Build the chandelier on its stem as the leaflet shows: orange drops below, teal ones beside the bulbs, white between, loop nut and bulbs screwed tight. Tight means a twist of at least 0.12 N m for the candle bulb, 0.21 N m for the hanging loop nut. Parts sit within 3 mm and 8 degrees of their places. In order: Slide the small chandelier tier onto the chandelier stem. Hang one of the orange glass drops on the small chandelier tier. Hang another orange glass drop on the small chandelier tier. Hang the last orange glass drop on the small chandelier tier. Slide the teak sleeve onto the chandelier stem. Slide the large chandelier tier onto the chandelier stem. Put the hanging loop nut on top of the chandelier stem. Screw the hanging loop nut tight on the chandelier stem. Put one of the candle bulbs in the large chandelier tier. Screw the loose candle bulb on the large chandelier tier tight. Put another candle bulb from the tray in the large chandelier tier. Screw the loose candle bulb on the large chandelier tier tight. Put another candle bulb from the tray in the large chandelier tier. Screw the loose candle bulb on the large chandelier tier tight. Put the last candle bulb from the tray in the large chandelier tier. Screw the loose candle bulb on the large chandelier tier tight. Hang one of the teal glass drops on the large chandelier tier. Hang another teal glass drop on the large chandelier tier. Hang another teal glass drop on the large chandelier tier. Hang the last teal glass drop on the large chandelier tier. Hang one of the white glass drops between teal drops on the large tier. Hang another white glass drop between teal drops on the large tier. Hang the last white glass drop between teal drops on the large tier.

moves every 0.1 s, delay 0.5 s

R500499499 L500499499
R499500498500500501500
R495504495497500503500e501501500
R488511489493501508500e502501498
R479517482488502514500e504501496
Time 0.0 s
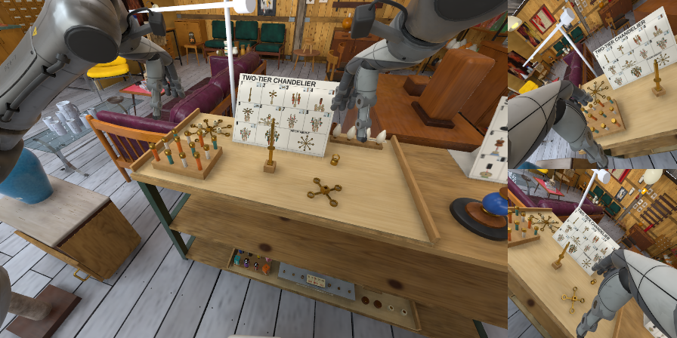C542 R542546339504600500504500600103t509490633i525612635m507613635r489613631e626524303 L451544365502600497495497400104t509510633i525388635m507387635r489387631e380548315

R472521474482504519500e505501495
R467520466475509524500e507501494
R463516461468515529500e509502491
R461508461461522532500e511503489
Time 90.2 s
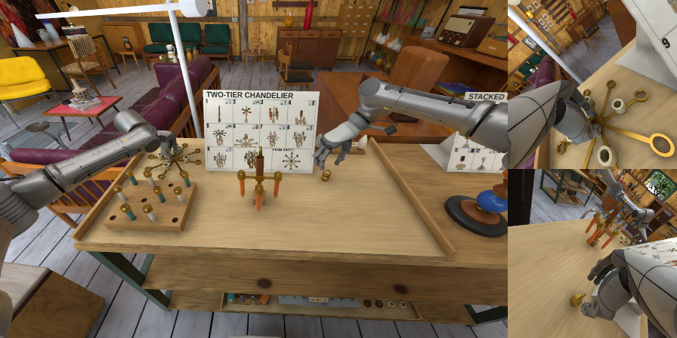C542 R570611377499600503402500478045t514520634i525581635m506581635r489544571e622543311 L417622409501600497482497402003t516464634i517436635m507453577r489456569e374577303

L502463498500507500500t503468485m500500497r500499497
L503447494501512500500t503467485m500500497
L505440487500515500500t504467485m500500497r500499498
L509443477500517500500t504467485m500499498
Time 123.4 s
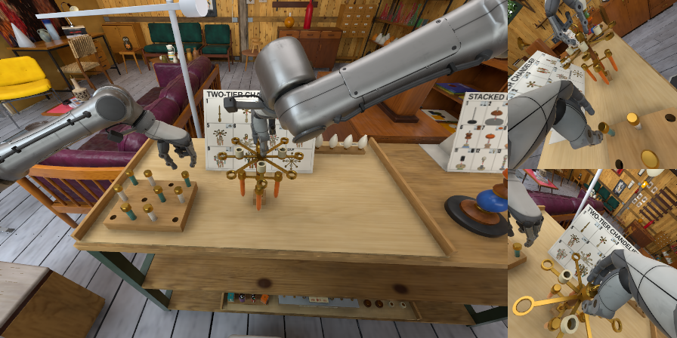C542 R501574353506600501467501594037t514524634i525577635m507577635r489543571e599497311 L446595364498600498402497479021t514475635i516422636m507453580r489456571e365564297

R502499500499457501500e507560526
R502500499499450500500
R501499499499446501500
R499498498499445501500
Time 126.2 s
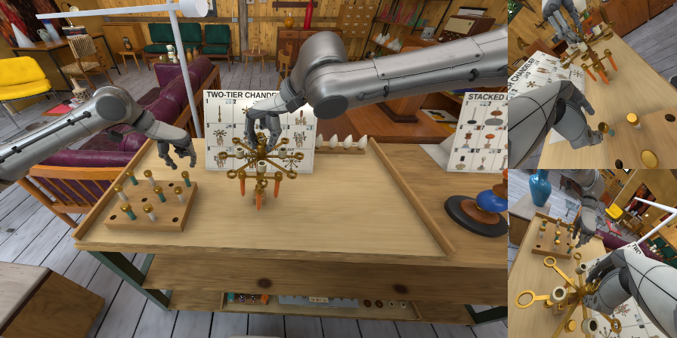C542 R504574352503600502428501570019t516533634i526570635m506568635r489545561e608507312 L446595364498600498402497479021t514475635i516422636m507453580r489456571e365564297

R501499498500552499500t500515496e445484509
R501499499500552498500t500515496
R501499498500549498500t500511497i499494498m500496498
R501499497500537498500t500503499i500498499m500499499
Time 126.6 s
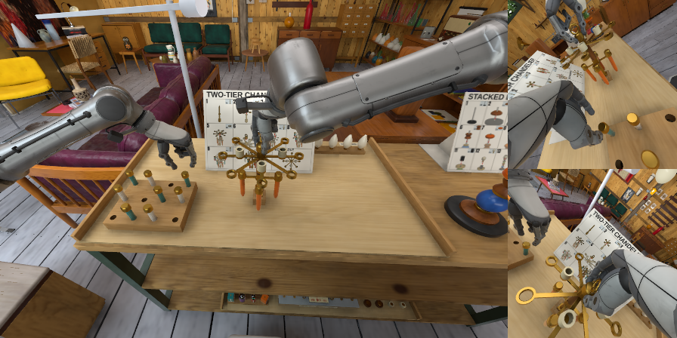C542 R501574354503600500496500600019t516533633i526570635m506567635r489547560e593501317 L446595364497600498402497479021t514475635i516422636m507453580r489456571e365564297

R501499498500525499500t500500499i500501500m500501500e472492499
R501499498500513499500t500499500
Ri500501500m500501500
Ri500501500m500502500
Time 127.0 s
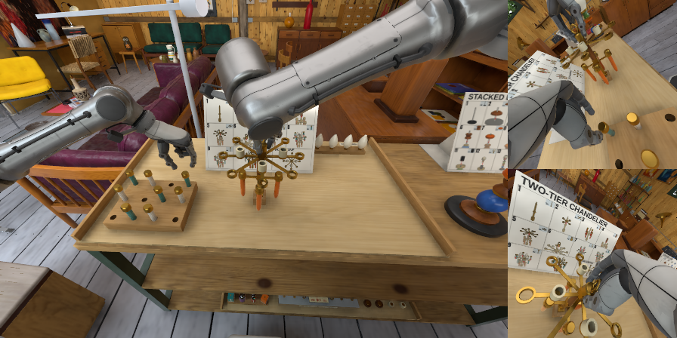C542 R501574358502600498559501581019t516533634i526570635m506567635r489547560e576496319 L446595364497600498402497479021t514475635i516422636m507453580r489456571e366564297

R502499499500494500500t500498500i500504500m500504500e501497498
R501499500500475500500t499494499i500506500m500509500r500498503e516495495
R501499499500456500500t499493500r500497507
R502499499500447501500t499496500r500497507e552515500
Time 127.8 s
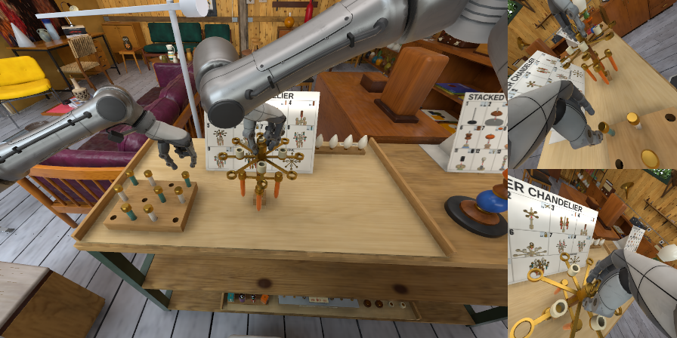C542 R502574359503600497577499564030t515527634i526575635m506573635r489546561e568492317 L446595364498600498402497479021t514475635i516422636m507453580r489456571e366565297

R501499498500445502500
R502499500500449502500e530512489
R501499500500453502500
R500498501500456501500
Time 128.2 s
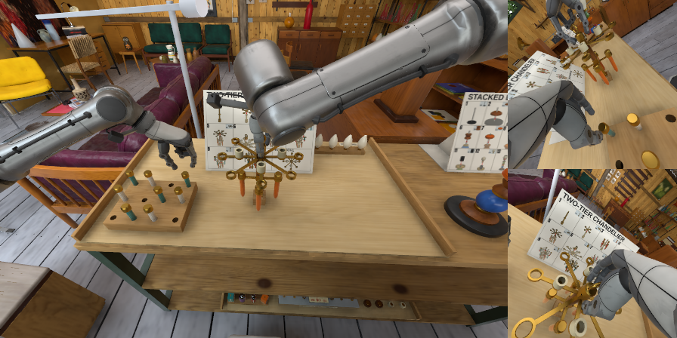C542 R501575354505600500498500600038t514523634i526577635m506577635r489543570e595501315 L446595364498600498402497479021t514475635i516422636m507453580r489456571e365565297

R500498501500457501500e505527510
R500498500499456501500e503552521
R501499499498452501500e492557527
R501499499498447501500
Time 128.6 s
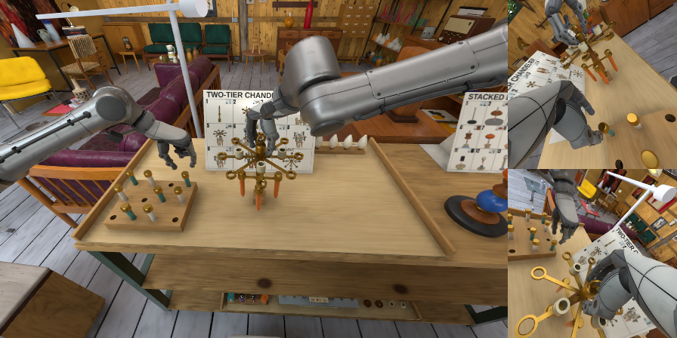C542 R503575351504600503428501570038t514523634i526577635m506577635r489543571e607506311 L446595364497600498402497479021t514475635i516422636m507453580r489456571e365565297

R500499499499445501500
R499499498499445500500t500501500i500499500m501499500
R499498498499445499500t501505500i500495500m501496500e448515523
R499498498499450499500t501508500i500492500m500492500
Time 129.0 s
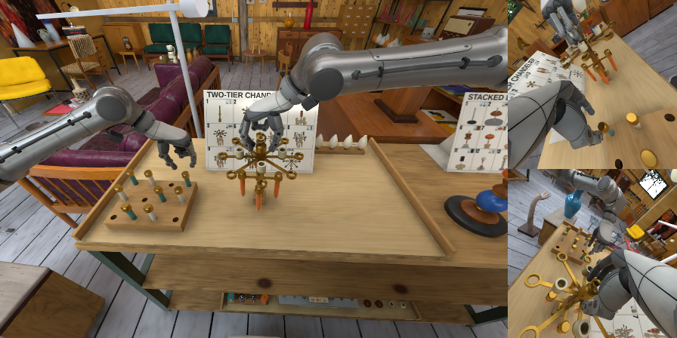C542 R506574351502600505402501520038t514523634i526577635m506577635r489543571e609516315 L446595364498600498402497479021t514475635i516422636m507453580r489456571e366565297

R500499498499469499500t502510500i500490500m500490500
R501499499499489499500t501509500i500490500m500490500
Rt499497500i500501500m500496500
Rt500503499i499498499m500500499
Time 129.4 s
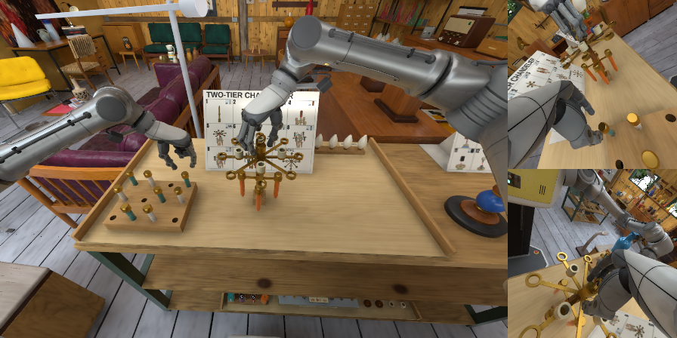C542 R510575354497600504423500436036t514524634i526577635m507577635r489543571e591533328 L446595364497600498402497479021t514475635i516422636m507453580r489456571e365565297

Rt501511497i498496498m500498498r500501498
Rt501513497i499494498m500497498r500500497
Rt501511497m500495498r500500497
Rt501511497i499492498m500494498r500500497
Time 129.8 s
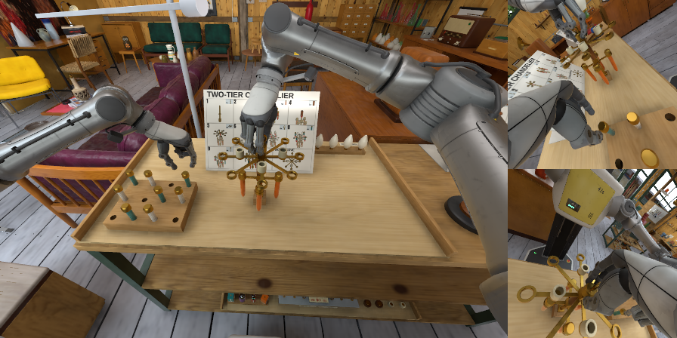C542 R511574355497600501452500412021t515531635i527568636m507568636r489543571e583534330 L446595364497600498402497479021t514475635i516422636m507453580r489456571e366564297

R502499498501513500500t501511497r500500497
R502500499501534500500t501511497r500500497e531494490
R502500499500548501500t501513497m499494498r500501497
R503499499500553501500t501515496i498492498m499493498r500501497e545486479
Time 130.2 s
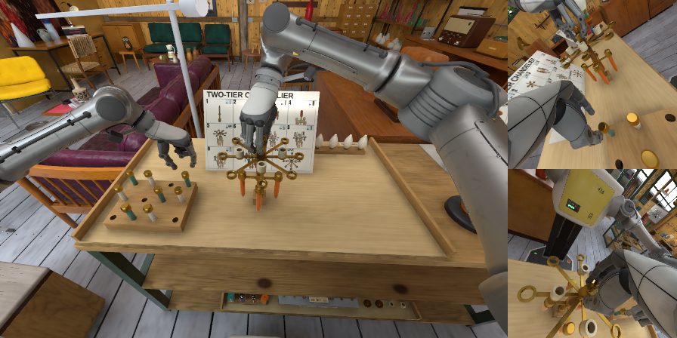C542 R511574355497600501452500412021t516532634i526569635m507568635r489544569e583534330 L446595364498600498402497479021t514475635i516422636m507453580r489456571e366564297

R502499499501553501500t501516495i498491497m499493497r500501497
R501500499501553501500t501516495
R501500499501552502500t501516495r500501498e526470476
R502499498501550502500t501515496
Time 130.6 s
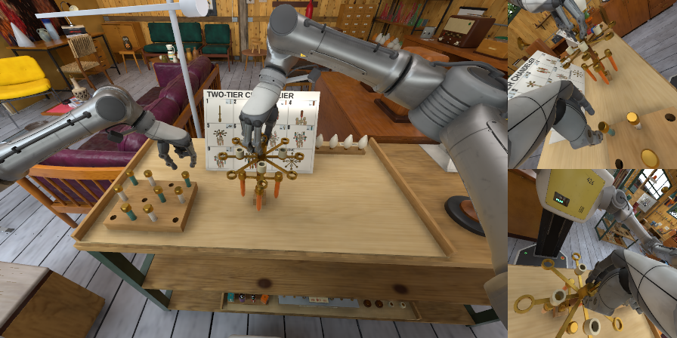C542 R511574354498600503433501426020t516532634i526569635m507568635r489544565e590532328 L446595364498600498402497479021t514475635i516422636m507453580r489456571e366564296

R502500497501548501500t501516496r500501499
R501500497501547501500t501515496
R501500498501548501500t501516495i499491498
R501500498501550500500t501516495
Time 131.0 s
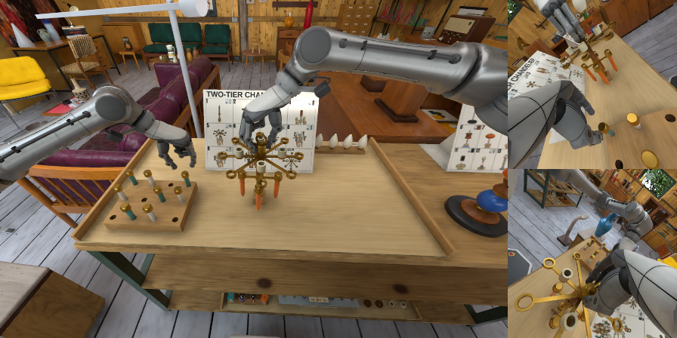C542 R507574352502600503400502504019t516532634i526569635m506567634r489545562e608520317 L446595364498600498402497479021t514475635i516422636m507453580r489456571e365564297

R500500498501552500500t501516495
R500500499502553500500t500515496
R500500499501553499500t500515495e451482515
R500500499501553499500t500515495
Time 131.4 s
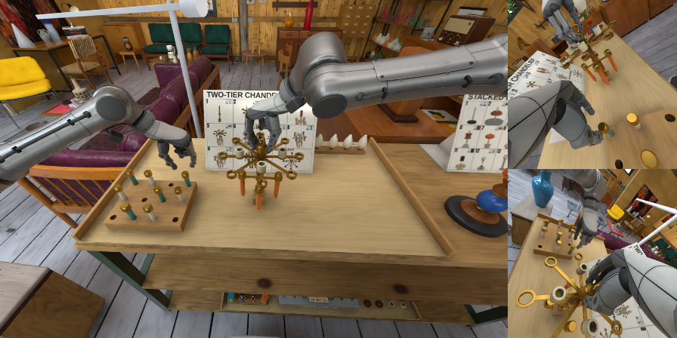C542 R504574352503600502427501569019t516532634i526569635m506567634r489546560e609512314 L446595364498600498402497479021t514475635i516422636m507453580r489456571e365565297

R500500498501553499500t500515495m500494498e444484511
R500500498500553498500t500516495e444485507
R500500499500548498500t500510497i499494498m500497499e446480500
R500500499500537499500t500503500i500499500m500499500e456477494
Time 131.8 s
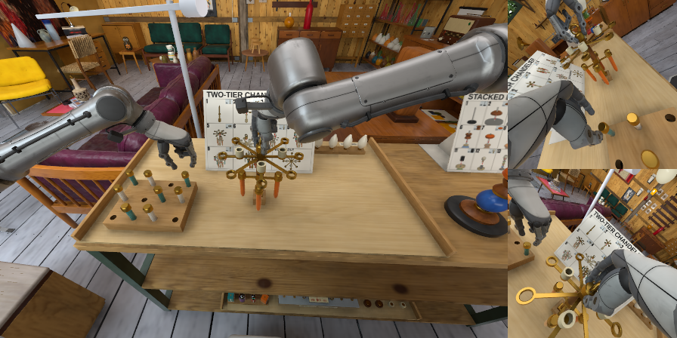C542 R501574354503600500486500599019t516532634i527569635m506567634r489546560e599509318 L446595364497600498402497479021t514475635i516422636m507453580r489456571e365564297

R501500498500524499500t500499500i500501500m500501500e468480492
R501500498500512499500
R501499499i500501500m500501500
Rt500500499i500501500m500501500
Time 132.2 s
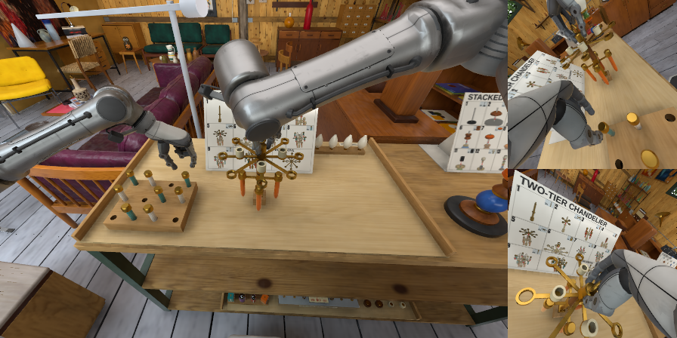C542 R501574358502600498560500580019t516532634i526568635m506566634r489546560e577501322 L446595364497600498402497479021t514475635i516422636m507453580r489456571e366565297

R501499499500493500500t500497500i500504500m500504500
R501499499500474500500t499494500i499508500m500508500r500499504
R501499499500457500500t499493501m500508501r500497507
R502499499500449501500t499497501i499504500r500497507
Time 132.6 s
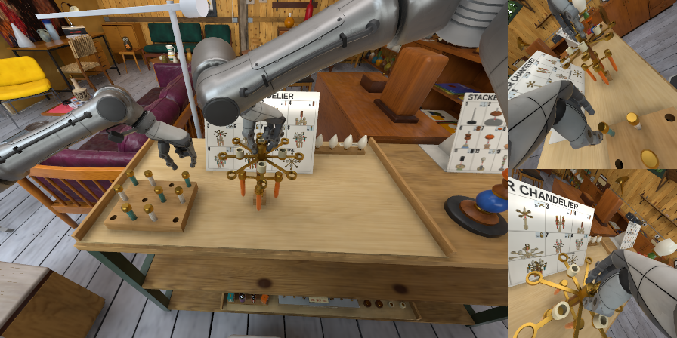C542 R502575360502600497586500551023t515529634i527570636m506568635r489546560e564493319 L446595364497600498402497479021t514475635i516422636m507453580r489456571e366565297

R502499499500447501500m501502500r500499506
R501499499500447501500t500501500r500500504
R500499499500447501500
R501499499500448501500e549522489
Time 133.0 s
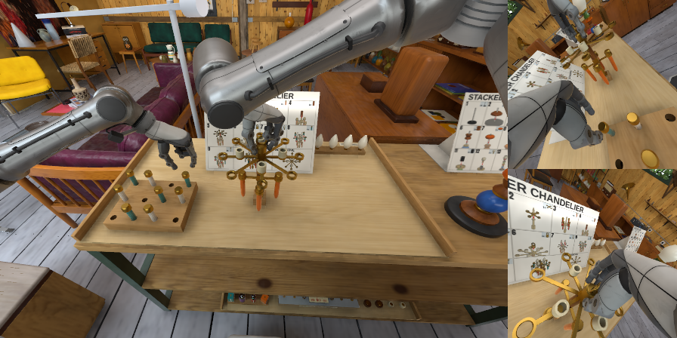C542 R501575359504600497571499571033t514525634i526576636m506574635r489545563e573494318 L446595364498600498402497479021t514475635i516422636m507453580r489456571e366565297

R502499499500448502500r500500501
R501499498500447502500
R502499499500448502500e522508491
R502498500500452502500
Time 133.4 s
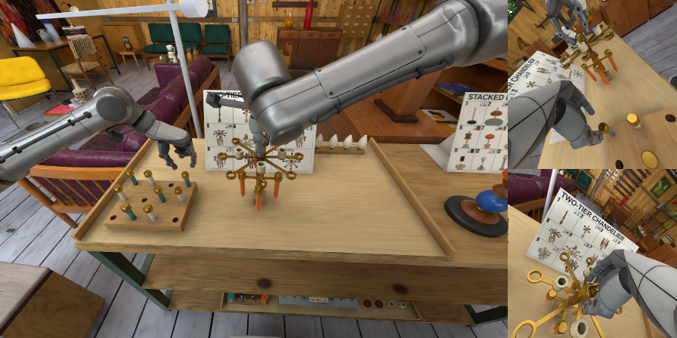C542 R500575355505600500501500600038t514523635i526578636m507577635r489543570e594502316 L446595364498600498402497479021t514475635i516422636m507453580r489456571e365565297

R500498501500455501500e504524509
R500498500499455501500e499543520
R501499499499452501500
R500499499499449501500
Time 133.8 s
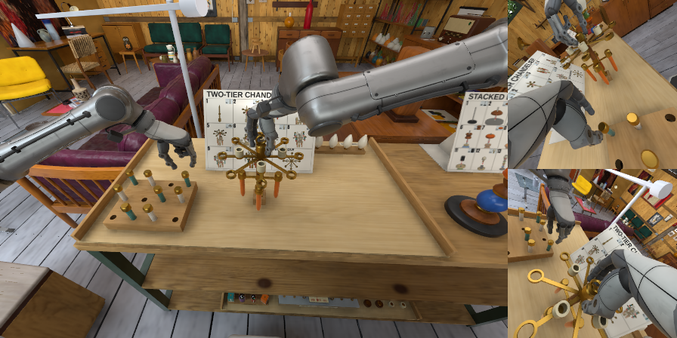C542 R503575351504600503430501572038t514524634i526578636m507577635r489543571e608507312 L446595364497600498402497479021t514475635i516422636m507453580r489456571e365564297

R500499498499448500500t500502500i500499500
R499499497499447500500t501505500i500495500m500497501
R499499498499448500500t501508500i500492500m500493501e451517524
R500499498498463499500t502510500i500490500m500490500
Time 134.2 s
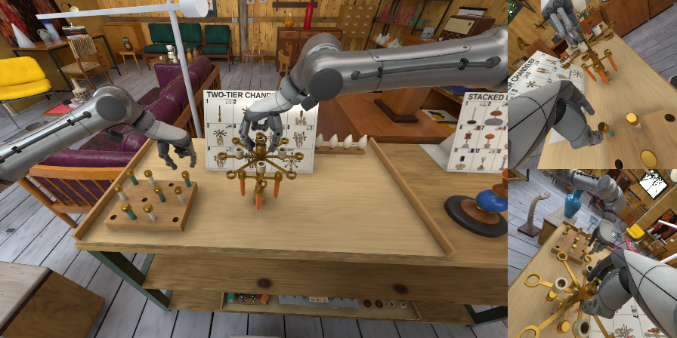C542 R507575351501600504401501511038t514524634i526578636m507577635r489543571e608520317 L446595364497600498402497479021t514475635i516422636m507453580r489456571e365565297

R500498498499483499500t502510500i500494500
Rt500499500i500499500m500494500
Rt500506498i499496499m500498499r500500499
Rt501512496i499493498m499495497r500500497
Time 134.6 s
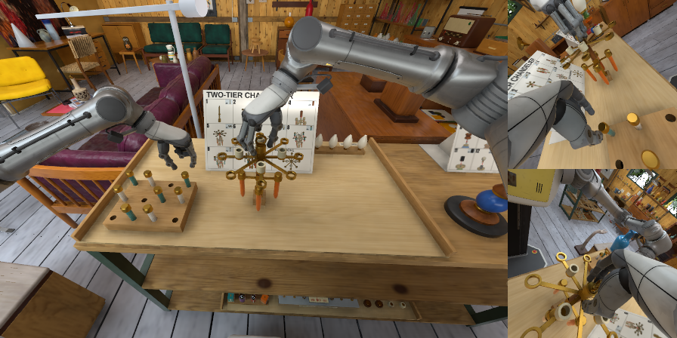C542 R510575353497600504421500439032t515527634i526575636m507576636r489543571e593531327 L446595364497600498402497479021t514475635i516422636m507453580r489456571e365565297

Rt502515496i499493498
Rt501514496i499492498m500494498r500500497
Rt501514496r500500497
Rt501514496r500500497
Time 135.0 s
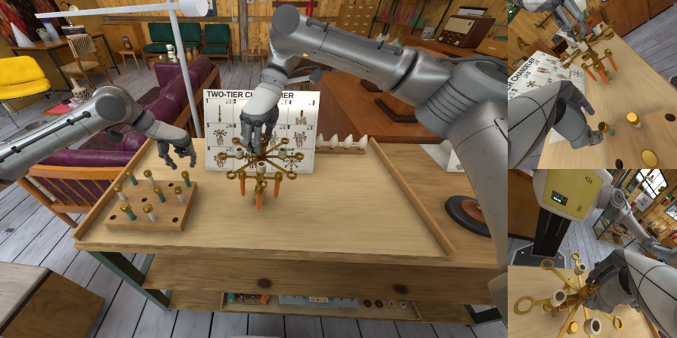C542 R511574354497600503438500422023t515530635i526570636m507568636r489543571e588531329 L446595364497600498402497479021t514475635i516422636m507453580r489456571e365564297

Rt501514496r500500497
Rt501514496r500501497
Rt501514496r500501497
R501498498500507500500t501514496r500501497
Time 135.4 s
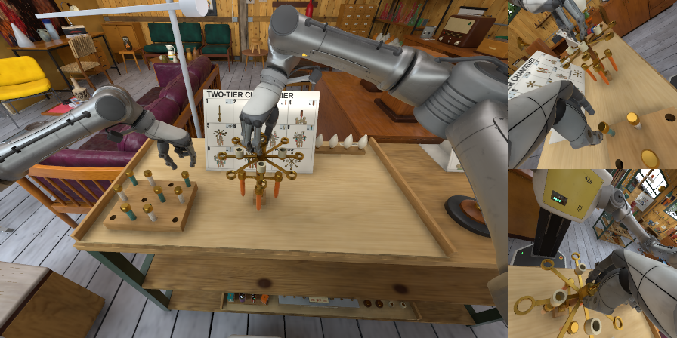C542 R510574354497600502438500422020t515532634i526569636m506568635r489543568e588531329 L446595364498600498402497479021t514475635i516422636m507453580r489456571e365564296

R501499498500527500500t501514496r500501498
R502499498500544500500t501515496r500501498e538488483
R503499498501552500500t501517495i498491497m499493497r500501499
R501499499501553501500t502518495i498490497m499492497r500502499
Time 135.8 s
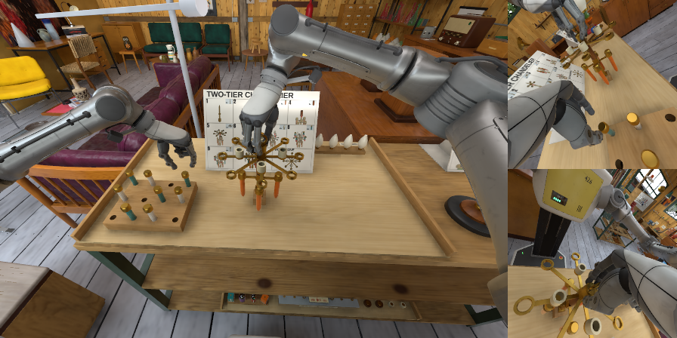C542 R510574354497600502438500422020t515532634i526569636m507568636r489544564e588531329 L446595364497600498402497479021t514475635i516422636m507453580r489456571e365564297

R500499499501552501500t502519494e527469475
R501499499501551501500t502519494e515457475
R501499498501548501500t502519494
R501499498501546501500t501519494e498472488
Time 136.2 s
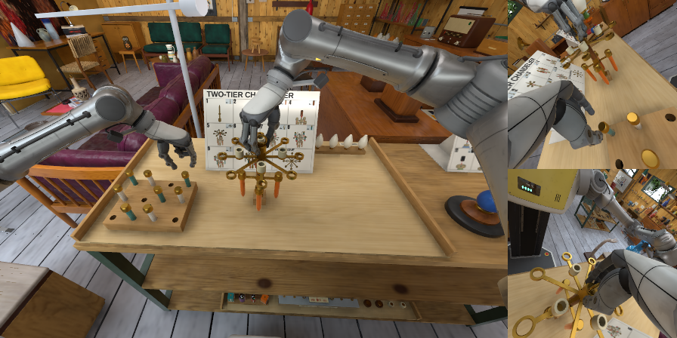C542 R509575352500600503410501457020t515532634i526569636m507568636r489545561e601526322 L446595364498600498402497479021t514475635i516422636m507453580r489456571e365564296

R501499498501546501500t501519494
R501499498501549501500t501518495e485488503
R500499499502551500500t501519495
R500499499502553499500t501519495
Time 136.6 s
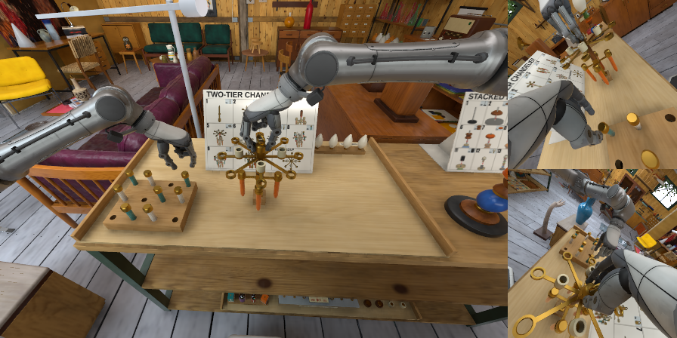C542 R505574351503600503405502532020t515532634i526569636m506568636r489547560e608510313 L446595364498600498402497479021t514475635i516422636m507453580r489456571e365564297

R500499499501554499500t501519494e453482513
R500499499501553499500t501519494
R500499499501553499500t501518494e443482509
R501499500501554499500t501518494
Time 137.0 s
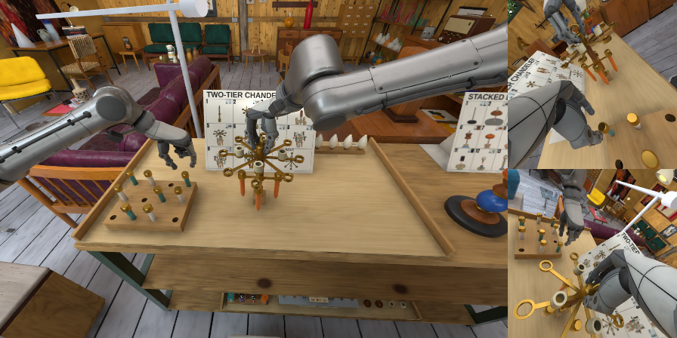C542 R502574352503600501448501586020t515532634i526569636m506568636r489547560e602504313 L446595364497600498402497479021t514475635i516422636m507453580r489456571e365565297

R501499499500554499500t501519494
R501499499500554498500t501518495e446493503
R500499498500545498500t500509498i499496499m500497499e449485495
R500499498500533498500t500499500i499500500m500501500e459484491
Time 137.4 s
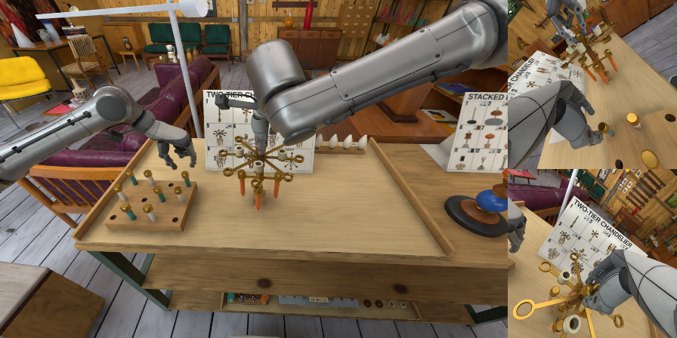C542 R500574356503600499524500597020t515532634i526569636m506568636r489547560e583496317 L446595364497600498402497479021t514475635i516422636m507453580r489456571e366564297

R501498499500519499500i500501500
Rt500499500m500501500
Ri500501500m500501500
Rt500499500i500501500m500502500
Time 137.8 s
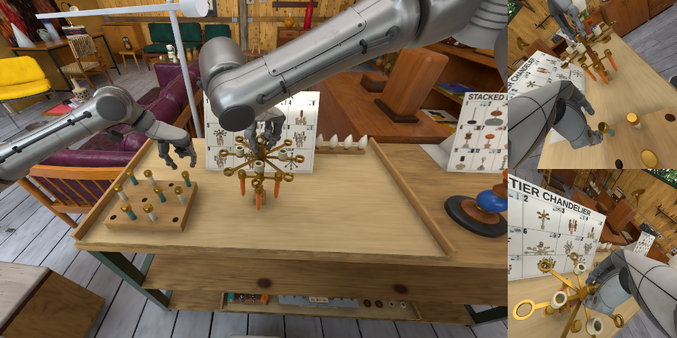C542 R502575360501600497586500552020t515532634i526568636m506568635r489547560e562491317 L446595364497600498402497479021t514475635i516422636m507453580r489456571e366564297

R500496498t499495500i500505500m500505500r500499501e495498498
R500491498t499492499i500508499m500508499r500498505e494493494
R501487498500501500500t499492499i500509499m500509499r500497507e495490492
R502486499t499496500i500506500m500506500r500497507e495489492
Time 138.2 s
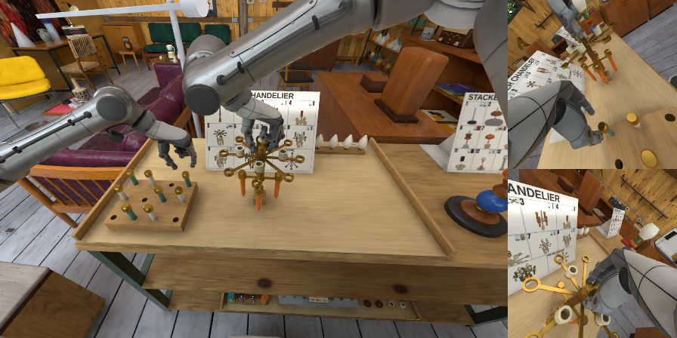C542 R503574361501600496595500531024t515529635i526570636m506570636r489547560e556489316 L446595364497600498402497479021t514475635i516422636m507453580r489456571e366565297

R502490499t500499500r500499506e496493495
R501495499
hold
R501499499r500500501
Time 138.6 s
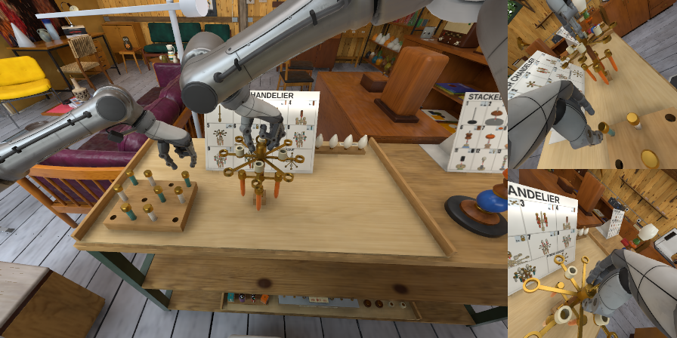C542 R502572360502600496595499531036t514523634i525576635m506576635r489545563e555485313 L446595364498600498402497479021t514475635i516422636m507453580r489456571e366564297

hold
hold
hold
hold
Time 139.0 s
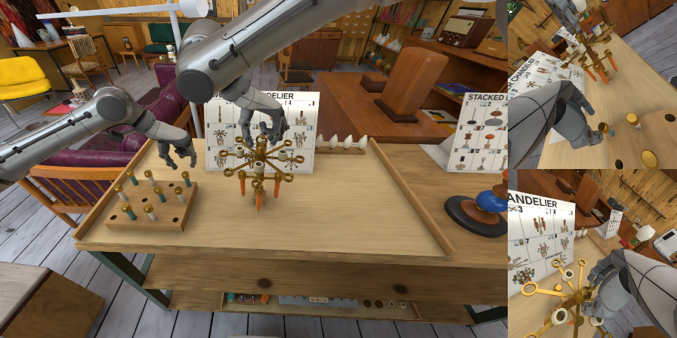C542 R502569361502600496595500530043t514521634i526581636m506581635r489544570e554483311 L446595364497600498402497479021t514475635i516422636m507453580r489456571e366565297

Rt500499500i500502500m500499499
Rt498492502i498510502m499486492
Rt496480502i495519502m499473475
Rt496474500i495526499m500470456
R501499499t497478497i494520497m500480460
Ri495511497m501496477
Rm501498491
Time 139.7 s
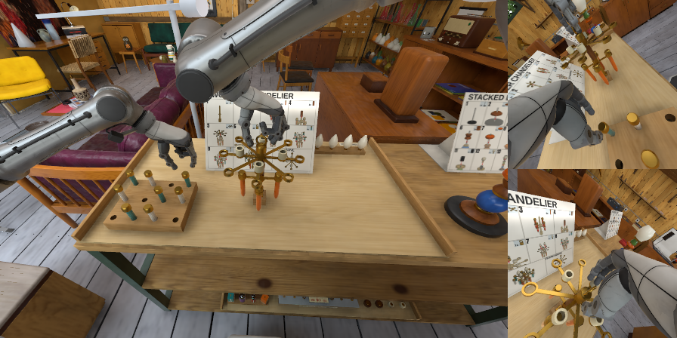C542 R502569361502600496595499530045t513519634i525584636m506576633r489544571e554483311 L446595364497600498402497479021t514475635i516422636m507453580r489456571e366565297

Rm501500494
hold
Rt500501500
R501499499500486500500t501505501i500496501m500500499
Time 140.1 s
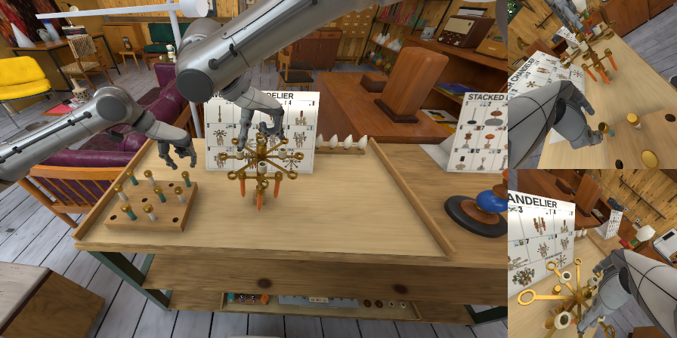C542 R503569361502600496595499530070t509493634i519610635m506547589r489544571e554483311 L446595364497600498402497479021t514475635i516422636m507453580r489456571e366565297

R501499499500464500500t501508501i500493501
R501499498500450501500t502510501i500491501
R501499498500446501500t502510500i500490500e550503498
R501499498500445501500t502509500i500490500
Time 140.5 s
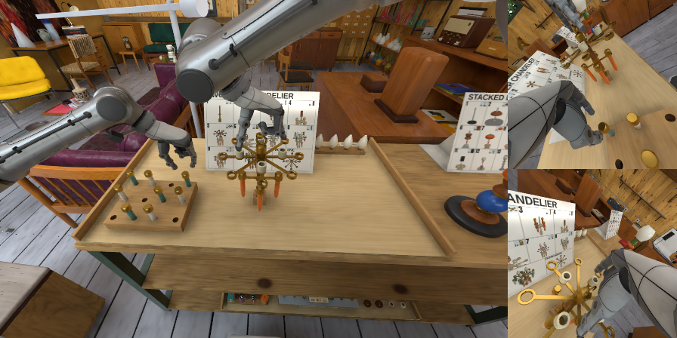C542 R503569361502600496595499530073t509490633i516612634m507547581r489544571e554483311 L446595364497600498402497479021t514475635i516422636m507453580r489456571e366565297

R501499498500445501500t502509500i500490500
R501499498500445501500t502509500i500490500e559521496
R501499499500445501500t502510500i500490500
R501499498500445502500t502509500i500489500e550523493
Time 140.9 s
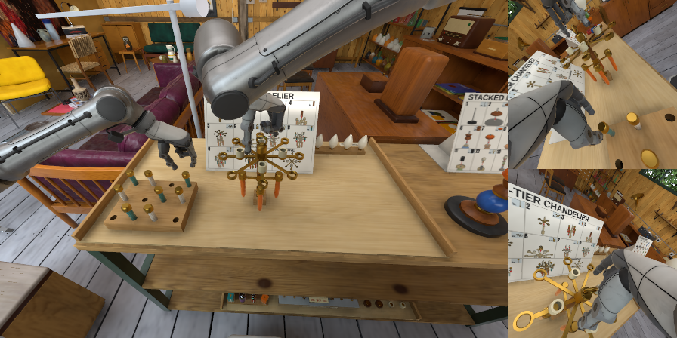C542 R501569358504600497566500575058t510500634i516603636m507547580r489544571e565483311 L446595364498600498402497479021t514475635i516422636m507453580r489456571e366565297

R502499499499446502500t501508500i500495500
R502498499499449502500t500501500i500496500
R501498500500454502500t500501500
R500498501500457502500t500501500e513531512
